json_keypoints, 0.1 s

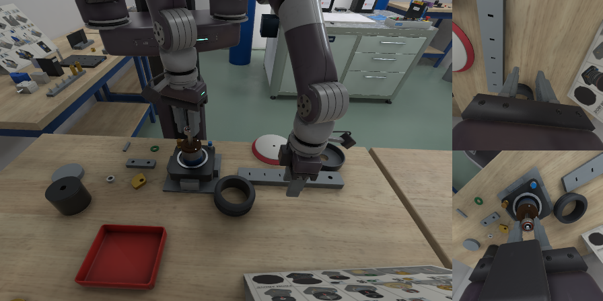R 412 -29 174, 0 0 -100, 65 76 0, 27. L 600 181 96, 0 0 -100, 93 -35 0, 36. Base. Camera 851 -71 499, -69 23 -68, 30 95 2
{"right": {"points": [411.6, -28.7, 294.5, 396.8, -46.5, 174.4, 427.3, -10.7, 174.6]}, "left": {"points": [600.2, 181.3, 216.0, 626.5, 171.5, 96.0, 574.1, 191.4, 96.0]}, "base": [0.0, 0.0, 0.000]}

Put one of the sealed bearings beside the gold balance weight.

{"right": {"points": [411.5, -28.2, 300.5, 405.4, -35.8, 180.5, 418.4, -20.6, 180.5]}, "left": {"points": [600.1, 181.4, 216.0, 626.5, 171.7, 96.0, 574.0, 191.6, 96.0]}, "base": [0.3, 0.0, 0.000]}
